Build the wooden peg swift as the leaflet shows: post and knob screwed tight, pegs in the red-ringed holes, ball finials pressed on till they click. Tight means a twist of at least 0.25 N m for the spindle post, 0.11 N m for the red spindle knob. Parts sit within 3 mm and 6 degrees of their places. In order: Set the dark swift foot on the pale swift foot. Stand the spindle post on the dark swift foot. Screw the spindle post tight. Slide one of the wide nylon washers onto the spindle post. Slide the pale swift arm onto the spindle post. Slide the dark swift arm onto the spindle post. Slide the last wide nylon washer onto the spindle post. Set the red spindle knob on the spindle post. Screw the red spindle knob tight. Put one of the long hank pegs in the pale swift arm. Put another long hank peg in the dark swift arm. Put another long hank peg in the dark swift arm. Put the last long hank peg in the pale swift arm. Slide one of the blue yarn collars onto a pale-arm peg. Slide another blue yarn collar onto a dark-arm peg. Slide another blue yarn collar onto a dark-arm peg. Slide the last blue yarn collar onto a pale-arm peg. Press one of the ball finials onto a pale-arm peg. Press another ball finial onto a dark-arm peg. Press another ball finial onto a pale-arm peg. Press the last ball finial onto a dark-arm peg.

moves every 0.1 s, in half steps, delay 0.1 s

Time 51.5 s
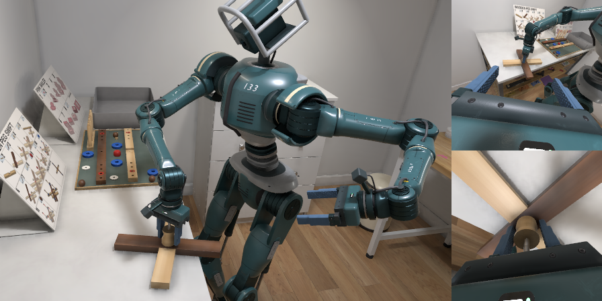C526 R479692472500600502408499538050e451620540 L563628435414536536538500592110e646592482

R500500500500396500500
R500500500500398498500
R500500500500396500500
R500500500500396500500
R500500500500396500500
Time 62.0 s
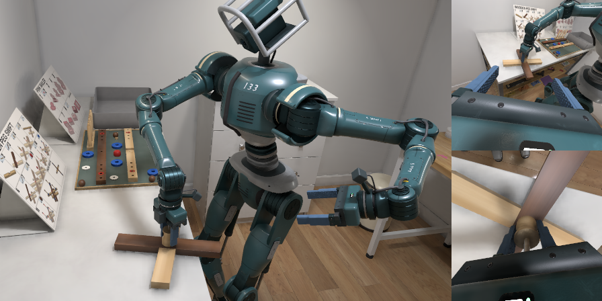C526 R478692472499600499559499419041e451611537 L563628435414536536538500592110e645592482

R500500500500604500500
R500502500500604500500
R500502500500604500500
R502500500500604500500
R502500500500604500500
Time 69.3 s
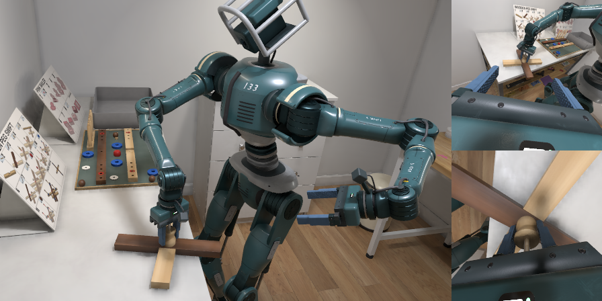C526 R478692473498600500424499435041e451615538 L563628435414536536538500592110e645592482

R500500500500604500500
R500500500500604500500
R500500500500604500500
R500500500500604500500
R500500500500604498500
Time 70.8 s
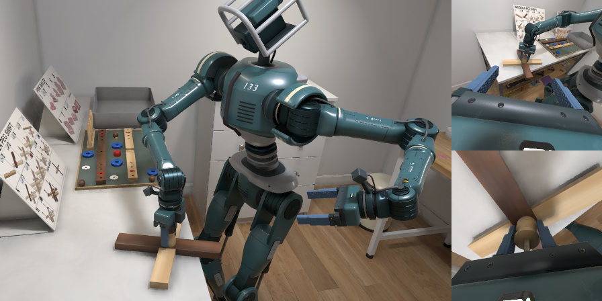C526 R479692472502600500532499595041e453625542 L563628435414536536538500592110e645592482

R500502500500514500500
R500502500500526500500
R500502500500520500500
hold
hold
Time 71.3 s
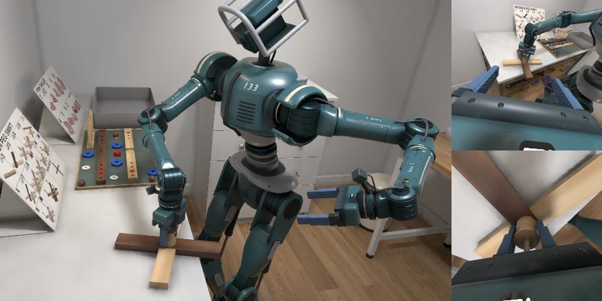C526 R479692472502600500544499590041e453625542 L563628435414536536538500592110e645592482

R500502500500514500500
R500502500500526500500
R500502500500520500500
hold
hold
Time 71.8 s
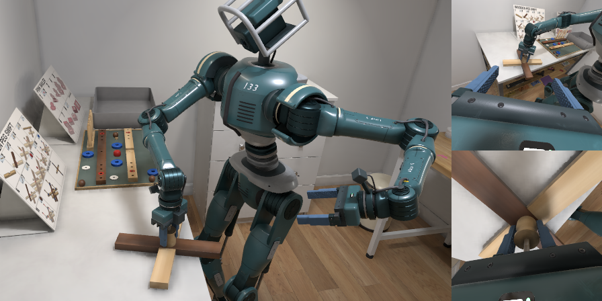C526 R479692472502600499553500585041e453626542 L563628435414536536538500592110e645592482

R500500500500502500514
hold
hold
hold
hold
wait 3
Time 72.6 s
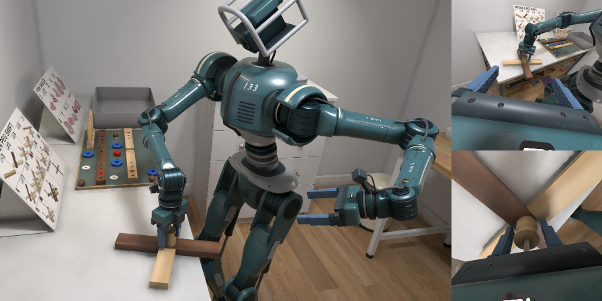C526 R479692472502600499554500584055e453626542 L563628435414536536538500592110e645592482

R500496500
R500476500
R498452502
R491438509500498500500
R481436524500496500500
R464446546500494500500
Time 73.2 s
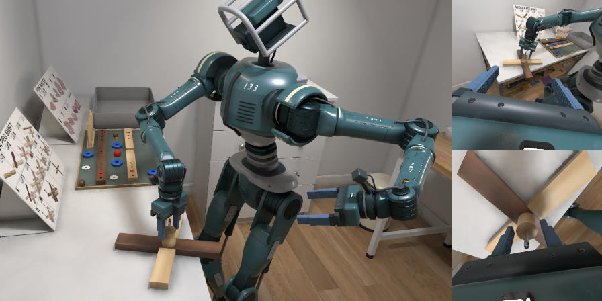C526 R478683473501600499554500584055e450622543 L563628435414536536538500592110e645592482

R450460567502490500500
R445472578502488498500
R440478582500488500500
R440486586500488500500
R438494585502488500500
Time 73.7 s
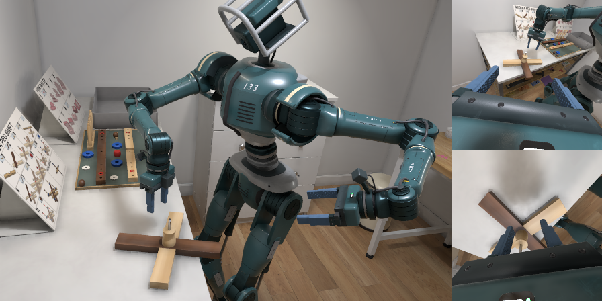C526 R465673490501600499546500589055e436617560 L563628435414536536538500592110e645592482

R436500583502488500500
R436504583502488500500
R440506584502488498500
R440508582500490498500
R438508579500490500500
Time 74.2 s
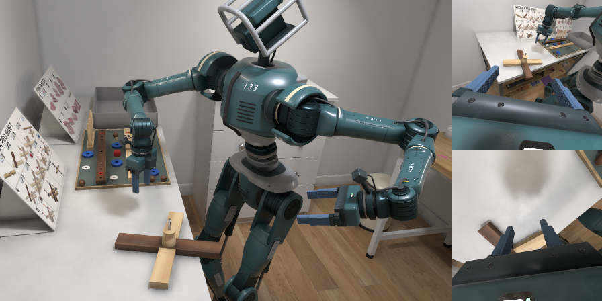C526 R446673516502600500535499594055e428614592 L563628435414536536538500592110e645592482

R438510579502488500500
R440512580500488500500
R442514582500488500500
R442514584500490500500
R440512584500490500500
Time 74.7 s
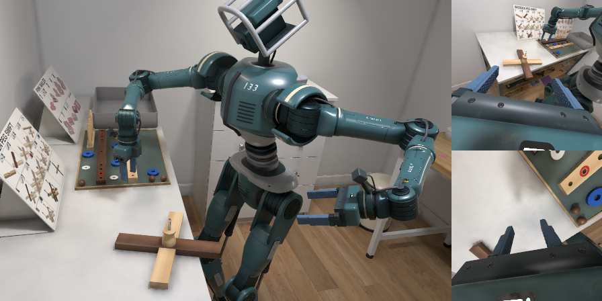C526 R432675536502600500525500597055e430611611 L563628435414536536538500592110e645592482

R438512583502488502500
R438512581502488502500
R441512576500490500500
R448514568500490500500
R464522548
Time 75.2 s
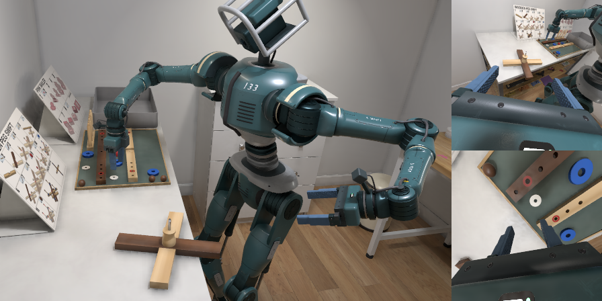C526 R414679560502600500514500599055e437606631 L563628435414536536538500592110e645592482

R481528526
R493520511500498500500
hold
hold
hold
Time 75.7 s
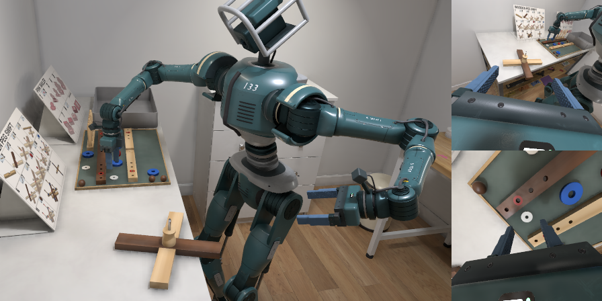C526 R410684565502600500511500599055e438606632 L563628435414536536538500592110e645592482

R502526500500500500493e495502491
R502552500
R502560498
R502554498
R500542500
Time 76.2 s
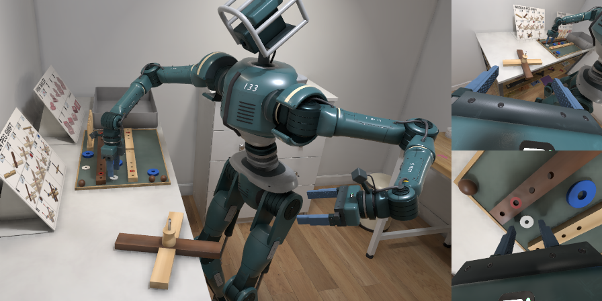C526 R411694565502600500511500599048e437608630 L563628435414536536538500592110e645592482

R502528500
R500514500
R500504500
hold
hold
R500500500500500500460
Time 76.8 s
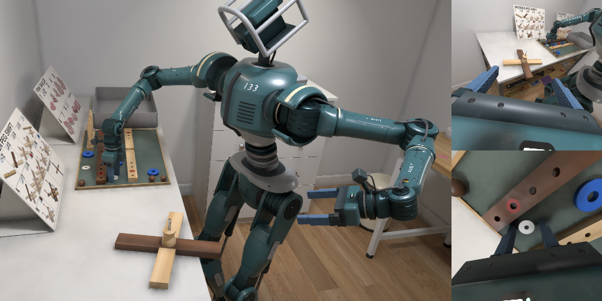C526 R411699565502600500511500599048e437611628 L563628435414536536538500592110e646592482

R500500500500500500460
R500500500500500500460
R500500500500500500462
hold
hold
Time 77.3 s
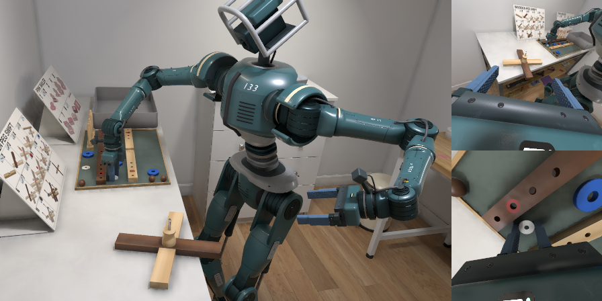C526 R411699565502600500512499599031e437611628 L563628435414536536538500592110e646592482

R500488498
R503466494
R514454480
R533460459
R550468437
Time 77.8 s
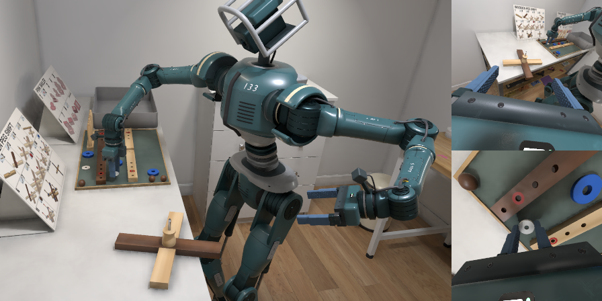C526 R413692562502600500512500599031e437609629 L563628435414536536538500592110e645592482

R557474426
R562476419
R564478417e479512437
R566478419e480510431
R565478421
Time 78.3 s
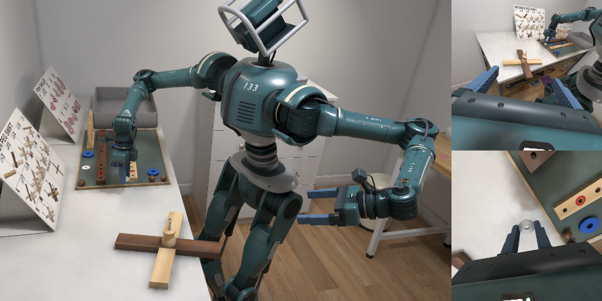C526 R429685541502600500512499599031e432612616 L563628435414536536538500592110e645592482

R563478423
R562476421
R562476419
R564476419
R563476421
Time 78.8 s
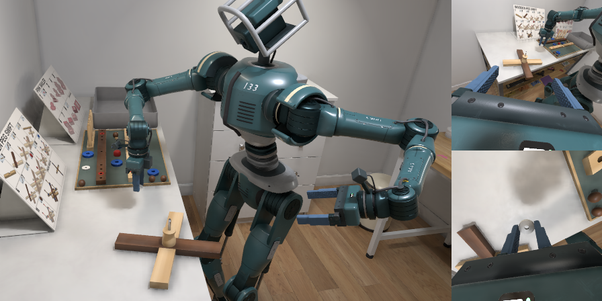C526 R448678517502600501512499599031e429617590 L563628435414536536538500592110e645592482

R563476421
R565476421e515496405
R563478421
R562478419
R562478417
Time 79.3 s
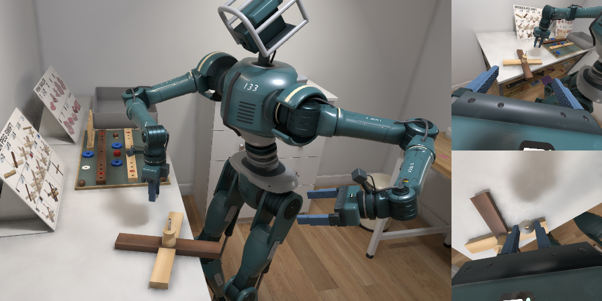C526 R466671495502600501512499599031e434617564 L563628435414536536538500592110e645592482

R564476419
R563474421
R559476426498500500500
R552484434
R538500450
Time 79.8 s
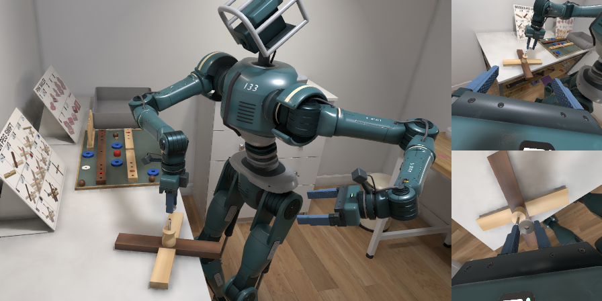C526 R482666474502600501512499599031e447614541 L563628435414536536538500592110e645592482

R522520470
R507526489
hold
hold
R500500500
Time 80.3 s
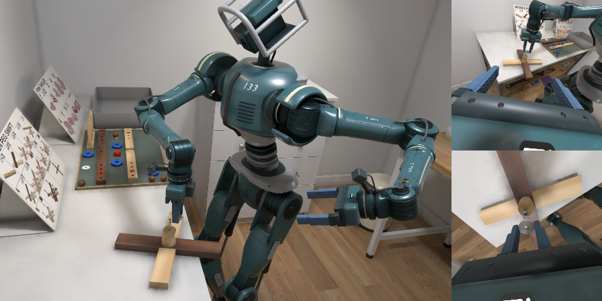C526 R485669470502600500512500599031e451615538 L563628435414536536538500592110e645592482

hold
R490500503
R469498508
R465500510
R481508506
R498510500
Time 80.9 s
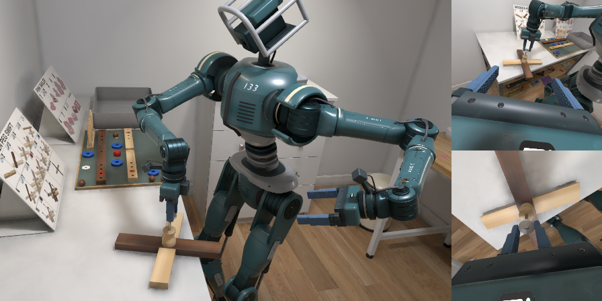C526 R480669472502600500512500599031e448615541 L563628435414536536538500592110e645592482

R500506500
R500502500
hold
hold
R500502500
R500506500
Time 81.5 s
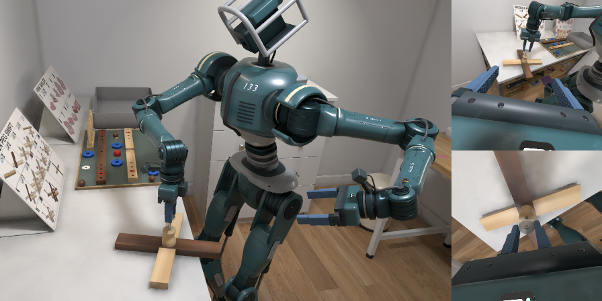C526 R479670472502600500512500599031e448616541 L563628435414536536538500592110e645592482

R500510502
R500512502
R500508500
hold
R500500500
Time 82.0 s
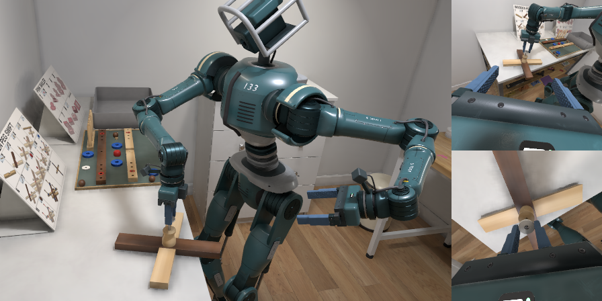C526 R479673472502600500512500599031e449617541 L563628435414536536538500592110e645592482

hold
R500500500502500500500
R498502500507500495500
R496504498509500489500
R496510498505500491500
R496512498
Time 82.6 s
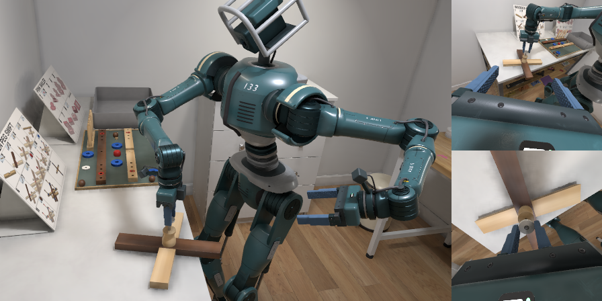C526 R479673472507600505511494599031e450617540 L563628435414536536538500592110e646592482

R496510498
hold
hold
hold
R498504500495500507500
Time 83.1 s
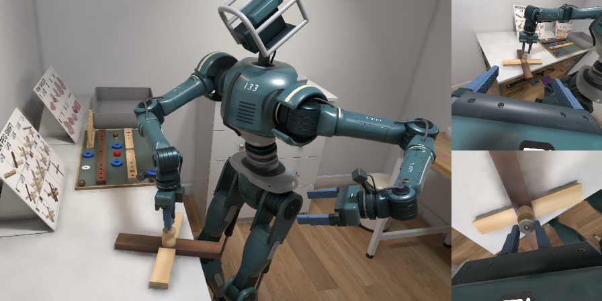C526 R479675472508600505511494599031e450618540 L563628435414536536538500592110e645592482

R498508500490500513500
R498514500493500511500
R498520500498500504500
R498524500
R498524502
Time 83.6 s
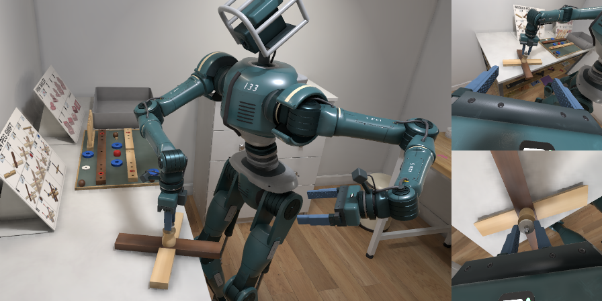C526 R479679472502600501511499599031e450619541 L563628435414536536538500592110e645592482

R498520500
R498514500
R500508500
hold
hold
R500504500500500500521
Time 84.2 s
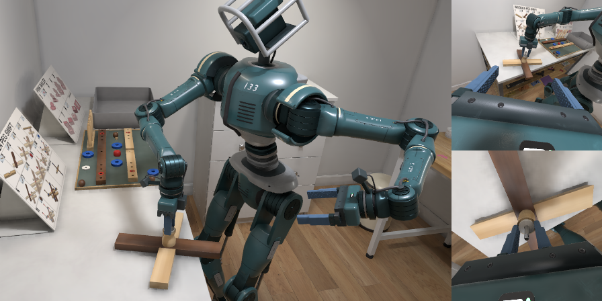C526 R479682472501600500511500599031e450621541 L563628435414536536538500592110e645592482

hold
hold
hold
hold
R500498500
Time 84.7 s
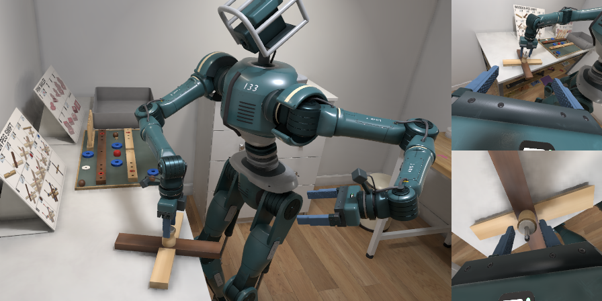C526 R479682472501600500511499599052e450621541 L563628435414536536538500592110e645592482

R500484500
R500460500
R500438500500492500500
R500424502500482500500
R494430519500474500500
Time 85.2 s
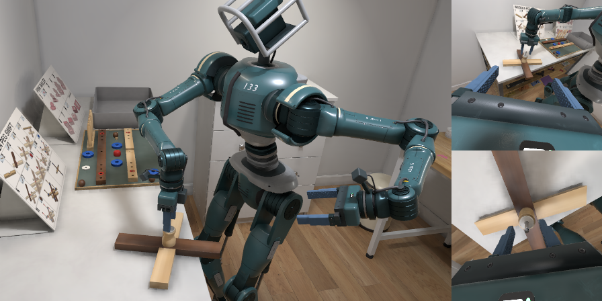C526 R479674472501600500509500600052e449617541 L563628435414536536538500592110e645592482

R480448548500472500500
R465468575502470500500
R457484592502466500500
R455496597500464500500
R457500598500466498500
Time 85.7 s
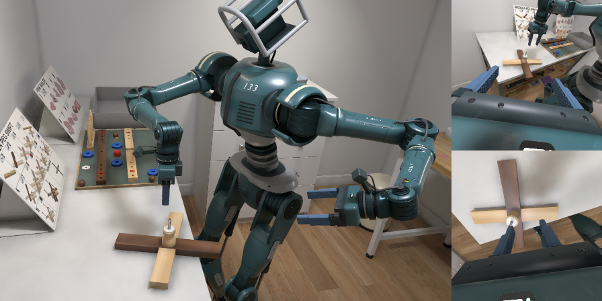C526 R472662487501600501481500598052e438611553 L563628435414536536538500592110e645592482

R456504600502466498500
R456504600502464500500
R456504600502464500500
R456502600502466500500
R458502600502466500500
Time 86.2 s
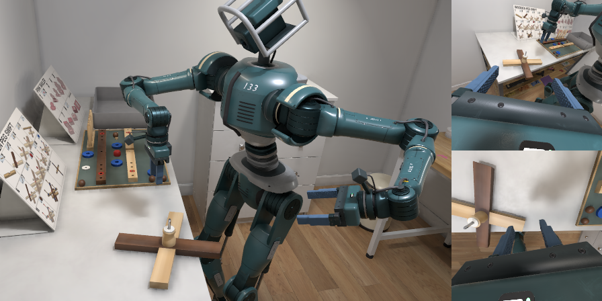C526 R461662513501600501450500587052e428610582 L563628435414536536538500592110e645592482

R458502600502464500500
R458502600502464500500
R458502600500466500500
R457502598500466500500
R455502597502464500500
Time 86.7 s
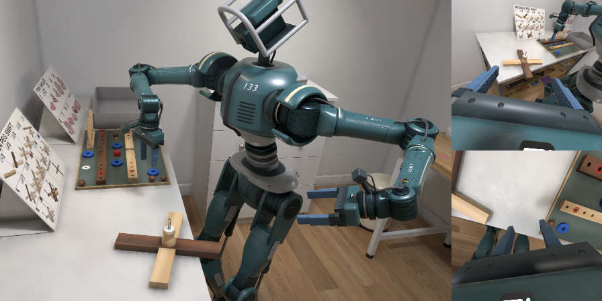C526 R449662541500600501425499566052e430605614 L563628435414536536538500592110e645592482

R454502599502464500500
R454506601502466500500
R456510600500466500500
R454512599500464500500
R455514597502464500500
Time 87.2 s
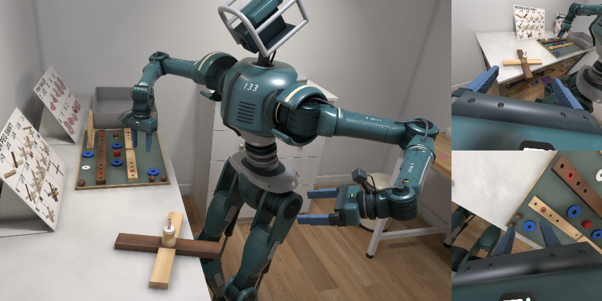C526 R437664568500600501408499538052e445598642 L563628435414536536538500592110e645592482

R455516597502464500500
R457520596500464500500
R459526596500464500500
R459532594500464500500
R457534592502464500500e532492522
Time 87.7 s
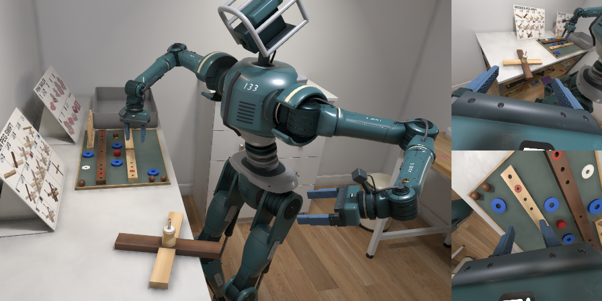C526 R425669595499600501400499506052e461590657 L563628435414536536538500592110e645592482

R455534589502466500500
R456532586500466500500
R468534571500472500500
R481536544500484502500
R492528519502492502500
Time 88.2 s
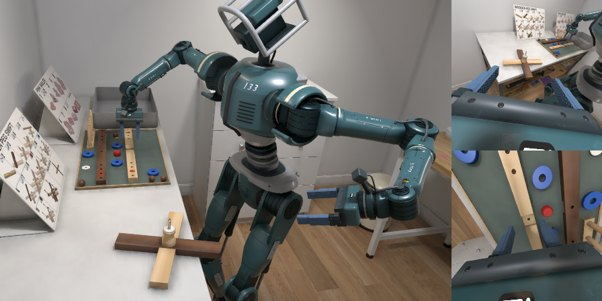C526 R414678619499600501403500475052e466588659 L563628435414536536538500592110e645592482

R497514506
R500502500500500500500
hold
hold
R500526498
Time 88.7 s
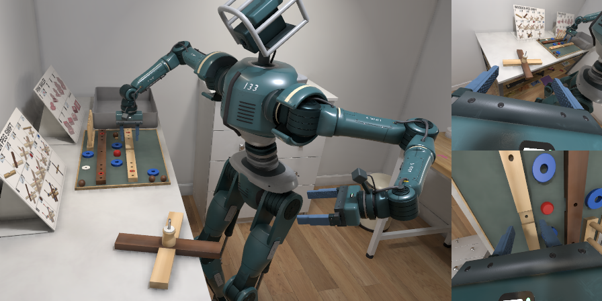C526 R413682621499600501404499472052e465589659 L563628435414536536538500592110e645592482

R500554498500498500500
R500564500
R500560502
R502546500
R500532500
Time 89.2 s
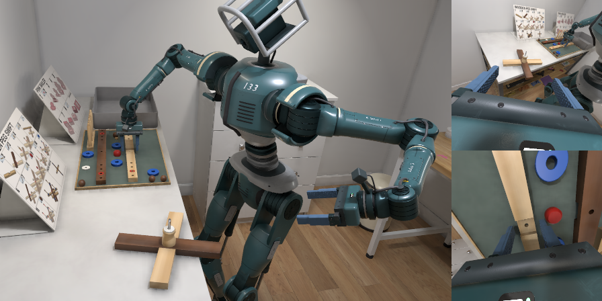C526 R413697621499600501404499471052e458593655 L563628435414536536538500592110e645592482

R500516500
hold
hold
R500498500500500500460
R500500500500500500460
R500500500500500500460
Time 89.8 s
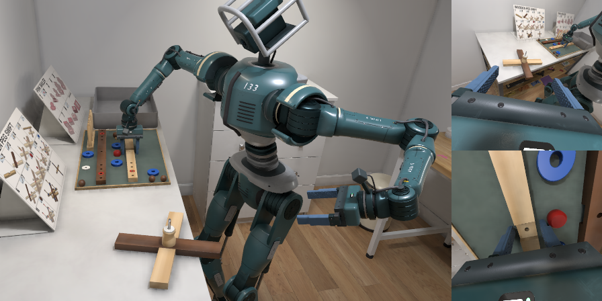C526 R414699621499600501404499471043e457593654 L563628435414536536538500592110e645592482

R500500500500500500462
hold
hold
R500496500
R500478498
R501460490
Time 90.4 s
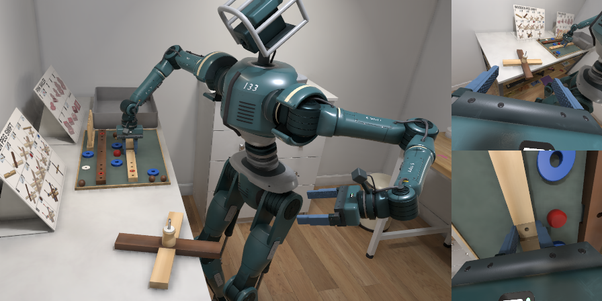C526 R414698621499600501404499471036e458593654 L563628435414536536538500592110e645592482

R512458469500502500500
R520462446500504500500
R529470423500504500500
R537476408500504500500
R541480402500506498500
